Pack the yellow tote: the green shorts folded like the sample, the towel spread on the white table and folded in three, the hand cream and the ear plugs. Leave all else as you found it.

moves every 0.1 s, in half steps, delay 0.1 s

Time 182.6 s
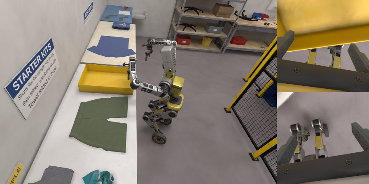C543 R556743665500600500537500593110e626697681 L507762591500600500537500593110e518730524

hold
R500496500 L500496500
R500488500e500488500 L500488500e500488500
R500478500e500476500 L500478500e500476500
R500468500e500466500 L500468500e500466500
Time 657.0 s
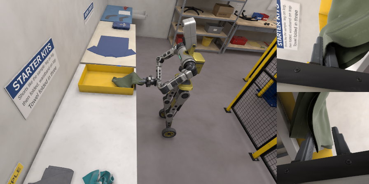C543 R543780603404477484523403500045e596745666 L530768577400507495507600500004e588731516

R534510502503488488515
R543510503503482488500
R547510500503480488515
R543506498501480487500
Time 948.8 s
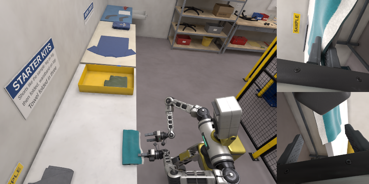C543 R548797422404528499472404499085e599743483 L531798384402519499519598501009e581743327

R478512501500500512500e506524494 L498500499
R491504499500500504497
hold
R500500500
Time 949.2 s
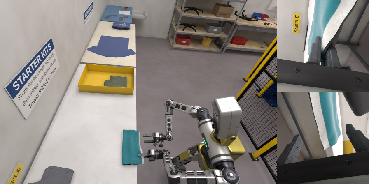C543 R544799422402520499480402499086e599746482 L531798384402519500519598501009e581743327

hold
hold
R478498501501500498500
R455498501
R448498501500500500503
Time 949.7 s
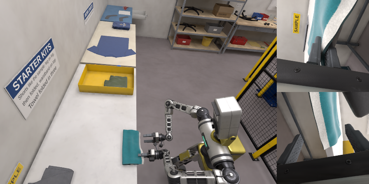C543 R541799423402521499479402499086e598745481 L531798384402519500519598501009e581743327

R454500502501500503484
R462498500
R472498499499500502481
R487498499
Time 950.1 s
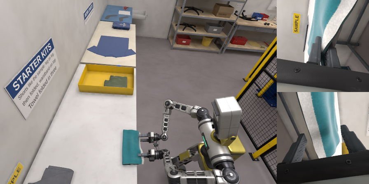C543 R532799422402519499481402499057e597745479 L531798384402519500519598501009e581743327

R496496500500500500485
R500496500e496492500
R502496501500500500486
hold
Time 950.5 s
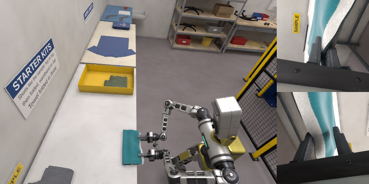C543 R531798423402519500481402499027e596744479 L531798384402519500519598501009e581743327

R500498500
R499498502500500500490
R499498502500500500490
R500500500502500501494
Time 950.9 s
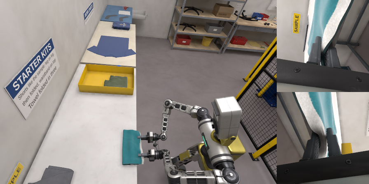C543 R531798423402519499481402499017e596744480 L531798384402519500519598501009e581743327

R498500499
R498500499500500500500
hold
hold
R499500502500500500494
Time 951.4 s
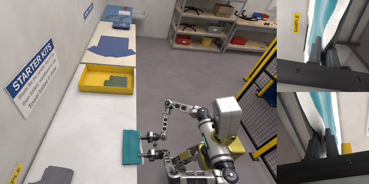C543 R531798422402519499481402499012e596744479 L531798384402519500519598501009e581743327

R499500502500500500494
hold
hold
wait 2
R501498498500500500514
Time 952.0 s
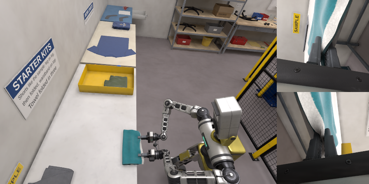C543 R531798422402519499481402499008e596744480 L531798384402519500519598501009e581743327

R507498500501500503532
R522500499
R533504499500500504520
R536504499499500509500
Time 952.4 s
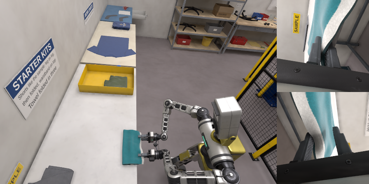C543 R534797422402518499482402499054e597745480 L531798384402519500519598501009e581743327

R533506499500500512515
R519506500501500514500
R501506498500500519505
R484508500500500519500e490516478
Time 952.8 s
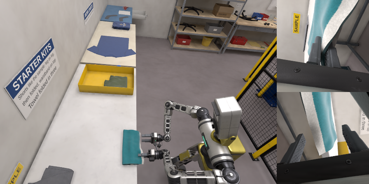C543 R539798422400509499491400499080e599750479 L531798384402519500519598501009e581743327

R476508501500500516500
R468502502500500512500
R468500499500500507500
R469496500
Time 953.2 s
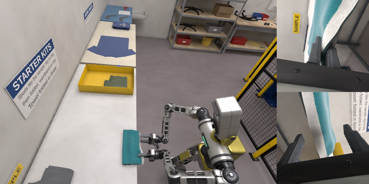C543 R534800423400498499502400499080e597752475 L531798384402519500519598501009e581743327

R477494500
R486496501
hold
hold
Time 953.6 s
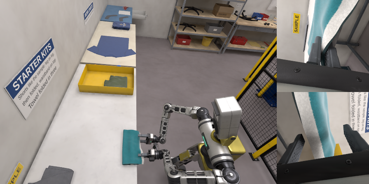C543 R530799422400497499503400499080e596751474 L531798384402519500519598501009e581743327

hold
R500496500500500500496
R500492500500500500492
R500490500
R501492498500500500496
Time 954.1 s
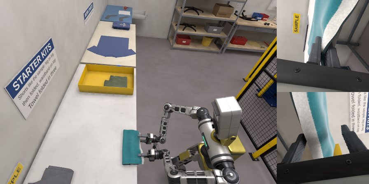C543 R530798422400497499503400499072e596750475 L531798384402519500519598501009e581743327

R505494499
R507496500500500500496
R509496501501500498500
R509494501499500497496
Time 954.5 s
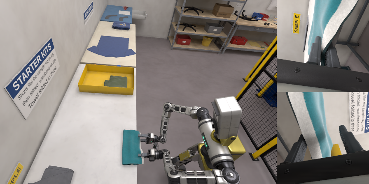C543 R531796422400497499503400499064e596750476 L531798384402519500519598501009e581743327

R507492500499500497500
R506492501499500497494
R506492501
R504494500501500498494
